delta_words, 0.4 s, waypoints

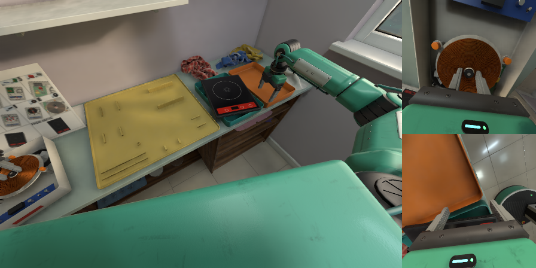R 346 475 580, 0 100 0, 26 0 -96, 100. L -707 492 154, 0 100 0, -71 0 -71, 33. Base. Camera 1361, 0 83 55, 100 0 0

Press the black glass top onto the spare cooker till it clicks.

R left 43 up 5 away 54 tipaway 0 L right 14 up 22 away 9 open 2 B500500500
